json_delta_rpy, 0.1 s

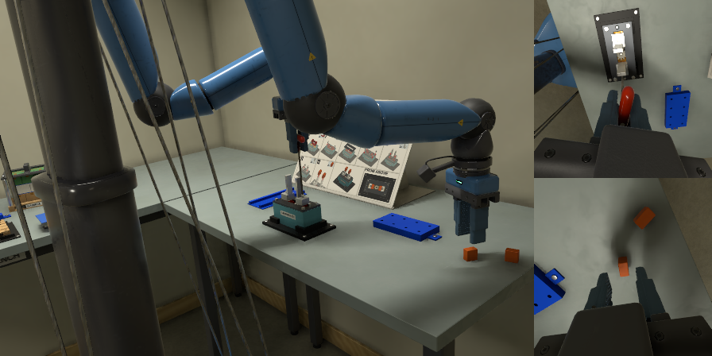R 435 -394 858, 0 0 -100, -54 -84 0, 34. L 396 -9 1011, 1 0 -100, 88 -48 1, 16. Base. Camera -410 -699 1238, 68 68 -27, 68 -72 -10

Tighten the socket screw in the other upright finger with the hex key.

{"left": {"position": {"x": 0.9, "y": -0.4, "z": 0.0}, "rotation": {"roll": 0.0, "pitch": 0.4, "yaw": -0.7}, "grip": 0.09}}
